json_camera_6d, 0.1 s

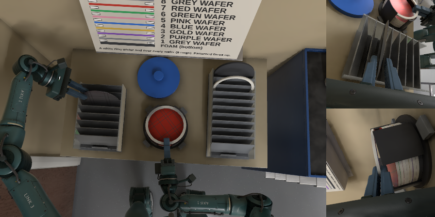R 13 120 1033, -4 -94 33, 1 33 94, 4. L -281 -53 1015, 70 37 62, -6 88 -46, 16. Base. Camera 1957, 0 -17 -98
{"right": {"position": [0.013, 0.120, 1.033], "rotation": [0.999, -0.044, 0.000, 0.015, 0.330, 0.944], "gripper": 0.004}, "left": {"position": [-0.281, -0.053, 1.015], "rotation": [0.715, -0.285, -0.639, -0.060, 0.885, -0.462], "gripper": 0.016}, "base": [0.000, 0.000, 0.000]}

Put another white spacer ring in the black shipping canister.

{"right": {"position": [0.013, 0.121, 1.036], "rotation": [0.999, -0.044, -0.001, 0.015, 0.315, 0.949], "gripper": 0.000}, "left": {"position": [-0.279, -0.052, 1.017], "rotation": [0.714, -0.287, -0.638, -0.060, 0.883, -0.465], "gripper": 0.016}, "base": [0.000, 0.000, 0.000]}
